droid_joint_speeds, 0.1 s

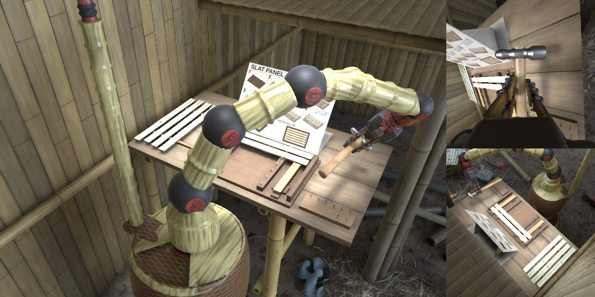R joints 41 27 31 55 29 87 -38, 599 -313 929, 10 56 -82, -15 -81 -57, 22. Torso joints 76. Base. Camera -522 -485 1713, 66 44 -61, 54 -84 -2

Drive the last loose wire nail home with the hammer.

[-0.19, 0.23, -0.10, -0.27, -0.50, -0.26, 0.04, 1.00, 0.000, 0.000, 0.000, 0.00]
